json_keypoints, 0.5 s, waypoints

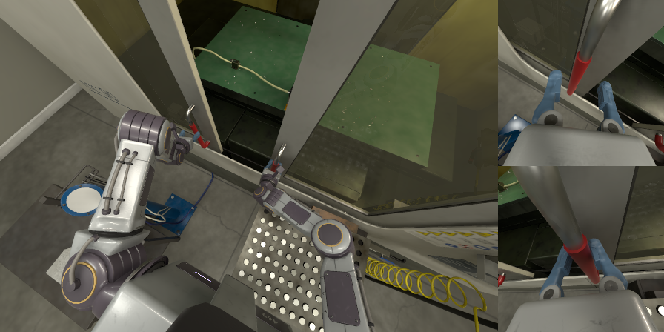R 507 43 32, 92 8 -37, 9 -100 0, 23. L 457 449 61, 81 31 -50, 36 -93 0, 54. Base. Camera 210 25 717, 32 16 -93, 45 -89 0
{"right": {"points": [395.8, 33.5, 76.6, 504.8, 64.8, 31.9, 508.7, 22.1, 32.0]}, "left": {"points": [359.8, 411.6, 121.3, 469.9, 414.1, 61.0, 443.5, 483.2, 61.0]}, "base": [0.0, 0.0, 0.000]}

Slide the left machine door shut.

{"right": {"points": [355.6, 23.5, 92.9, 462.2, 72.2, 48.1, 470.0, -1.1, 47.4]}, "left": {"points": [405.3, 431.1, 92.5, 508.1, 453.7, 32.4, 495.5, 485.3, 32.3]}, "base": [-0.2, 0.2, 0.000]}
